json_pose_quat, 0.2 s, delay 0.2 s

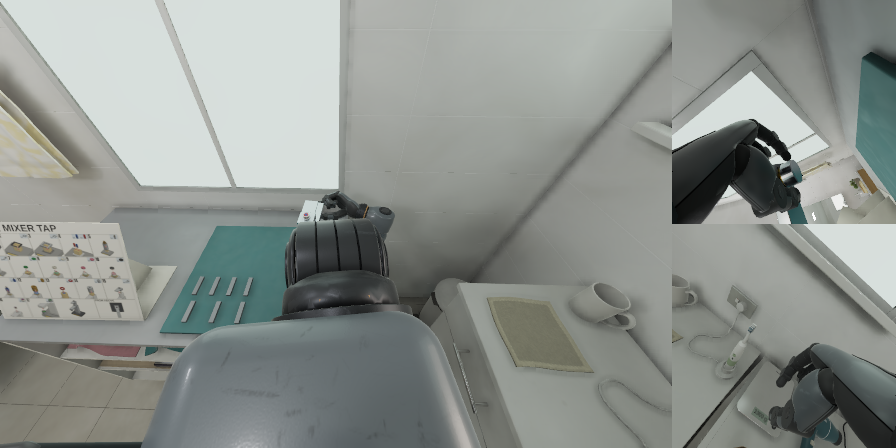R 559 -137 291, 0 -1 -100, 100 -9 0, 15, tips 17 25 123, 25 68 125, 6 44 75, -13 40 66. L 50 667 152, -98 -20 0, 20 -96 -19, 22, tips 16 -19 123, 26 -72 125, 6 -44 66, -13 -41 59. Base. Head 85 46. Camera 58 81 682, 6 69 -72, 100 -9 0
{"right": {"position": [0.559, -0.137, 0.291], "rotation": [0.002, 0.739, 0.673, -0.002], "gripper": 0.015, "thumb": [0.017, 0.025, 0.123], "index": [0.025, 0.068, 0.125], "middle": [0.006, 0.044, 0.075], "ring": [-0.013, 0.040, 0.066]}, "left": {"position": [0.050, 0.667, 0.152], "rotation": [0.005, 0.694, 0.137, -0.706], "gripper": 0.022, "thumb": [0.016, -0.019, 0.123], "index": [0.026, -0.072, 0.125], "middle": [0.006, -0.044, 0.066], "ring": [-0.013, -0.041, 0.059]}, "base": [0.000, 0.000, 0.000], "head": [1.482, 0.802]}

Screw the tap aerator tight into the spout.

{"right": {"rotation": [0.002, 0.739, 0.673, -0.001], "index": [0.026, 0.068, 0.125], "ring": [-0.013, 0.041, 0.066]}, "left": {"position": [0.050, 0.662, 0.152], "rotation": [-0.179, 0.703, -0.047, -0.686], "gripper": 0.023, "thumb": [0.017, -0.019, 0.123], "index": [0.025, -0.073, 0.125], "middle": [0.006, -0.044, 0.074], "ring": [-0.013, -0.040, 0.066]}, "base": [0.000, 0.000, 0.001]}
